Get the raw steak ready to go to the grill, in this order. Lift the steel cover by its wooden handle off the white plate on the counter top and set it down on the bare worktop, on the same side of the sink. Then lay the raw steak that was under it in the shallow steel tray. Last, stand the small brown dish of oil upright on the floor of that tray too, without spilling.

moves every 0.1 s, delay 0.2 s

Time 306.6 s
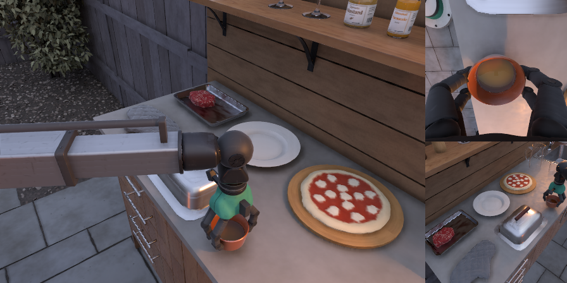C536 R508646365494600504581502558073t519456646i518545647m482542646r482458646e482589364

Re500497500
hold
hold
hold
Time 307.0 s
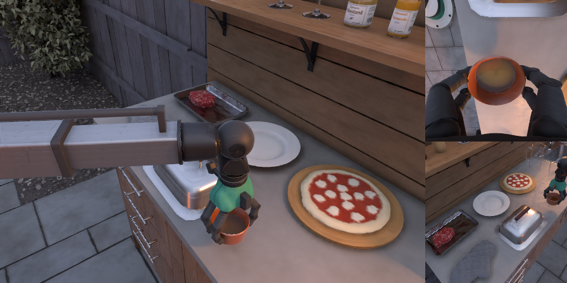C536 R508642365494600504581502558073t519456646i518545647m482542646r482458646e482583364

R501500501
R504500507
R509500514
R515500523
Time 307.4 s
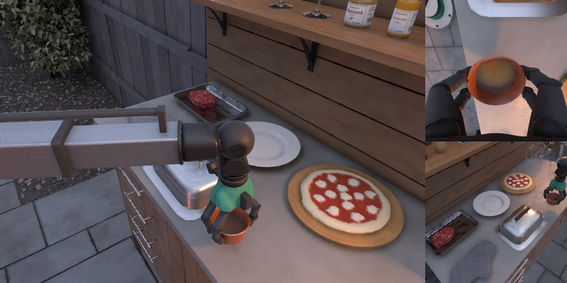C536 R509642365494600504581502558073t519456646i518545647m482542646r482458646e482584364

R520500530
R524500537
R527500543
R528500546
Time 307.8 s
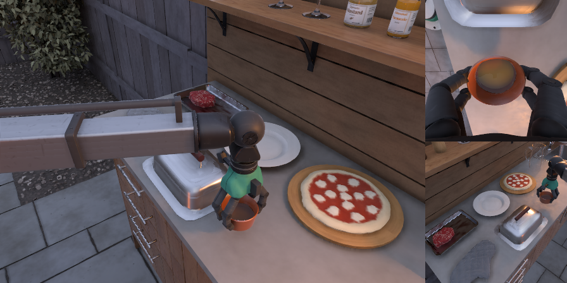C536 R515642375494600504581502558073t519456646i518545647m482542646r482458646e488584373

R527500547
R523500549
R518500550
R511500552
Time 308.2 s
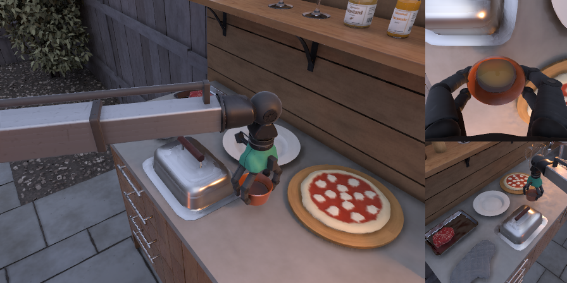C536 R528642398494600504581503558073t519456646i518545647m482542646r482458646e501584391

R504500554
R497500554
R492500553
R489500552
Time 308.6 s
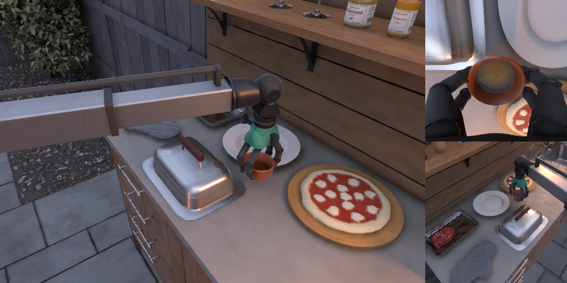C536 R532642421494600504581503558073t519456646i518545647m482542646r482458646e506584412

R487500552
R486500553
R487500553
R487500552
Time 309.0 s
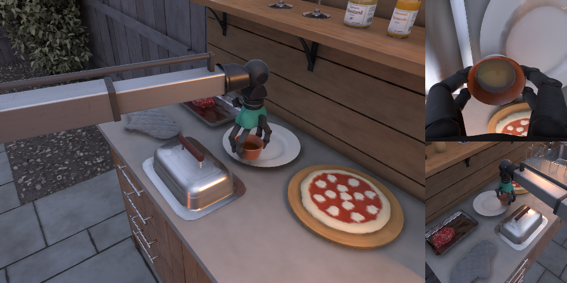C536 R526642445494600504581502558073t519456646i518545647m482542646r482458646e503584433

R487500552
R486500552
R486500552
R486500552
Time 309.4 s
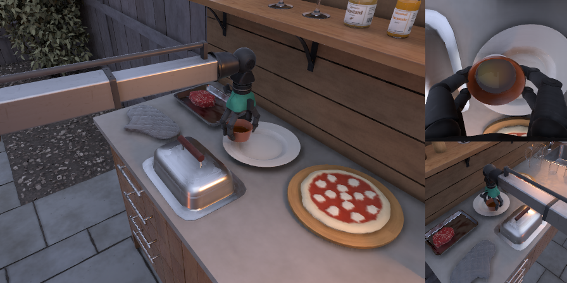C536 R520642468494600504581502558073t519456646i518545647m482542646r482458646e498584454

R487500553
R487500553
R486500552
R486500552
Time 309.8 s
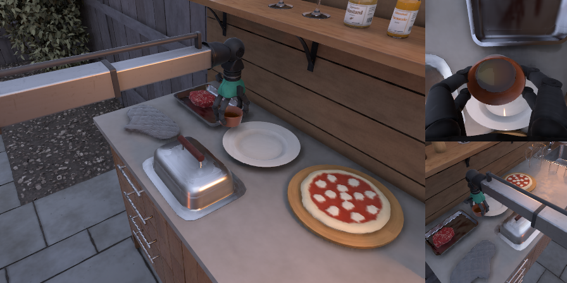C536 R514642491494600504581502558073t519456646i518545647m482542646r482458646e493584475

R487500551
R489500544
R491500534
R493500524
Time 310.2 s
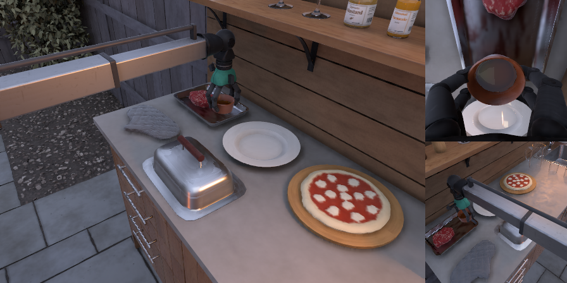C536 R508642514494600504581502558073t519456646i518545647m482542646r482458646e488584496

R496500517
R498500509
hold
hold
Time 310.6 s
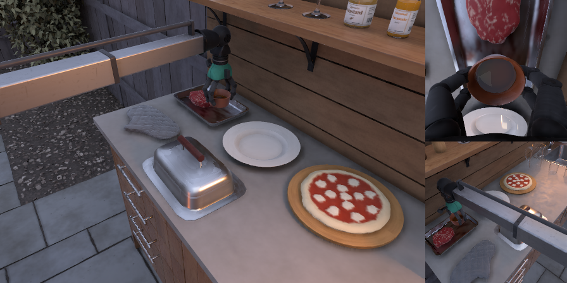C536 R505642524494600504581502558073t519456646i518545647m482542646r482458646e485584507

hold
R500505500e500506500
R500514500e500514500
R500521500e500520500
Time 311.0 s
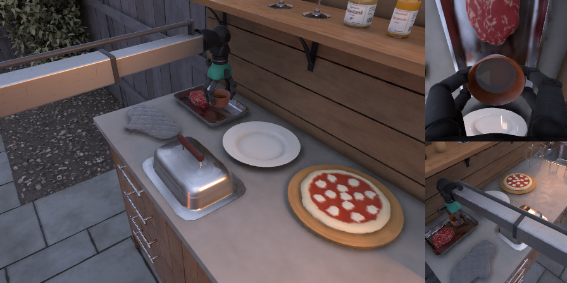C536 R505642524494600504581502558073t519456646i518545647m482542646r482458646e485584508

R500522500e500522500
R500519500e500520500
R500512500e500513500
hold
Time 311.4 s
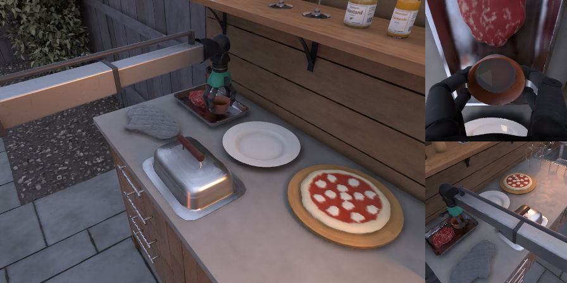C536 R505651524494600504581502558073t519456646i518545647m482542646r482458646e485591508

hold
hold
hold
Rt499512499i500480498m500478497r500521497
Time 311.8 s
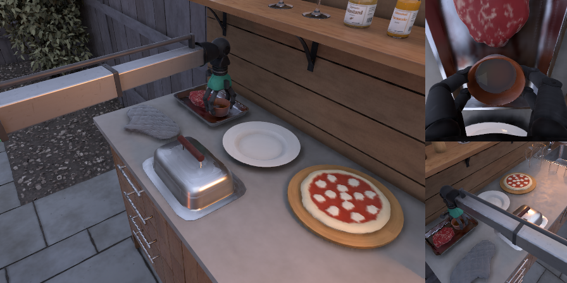C536 R505653524494600504581502558073t519456646i518545647m482542646r482458646e485594508

Rt500505500i500492500m500491500r500508500
R500501500t500499500i500501500m500501500r500499500
Rt500498500i500502500m500502500r500498500
Rt500497500i500503500m500503500r500497500
